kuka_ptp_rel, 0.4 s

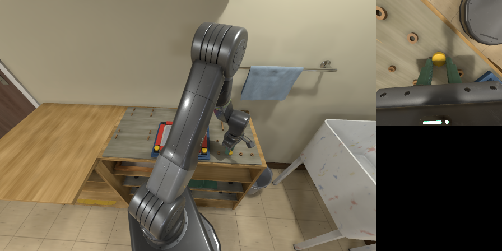R joints 56 46 98 0 36 -76, 255 -406 814, 0 0 -100, -34 94 0, 24. Torso joints 443. Base. Camera -94 -32 1486, 65 -25 -72, -37 -93 0

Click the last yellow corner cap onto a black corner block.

PTP_REL {A1 -1.78, A2 -6.55, A3 -0.38, A4 0.02, A5 6.93, A6 1.75}
GRIP(0.0)
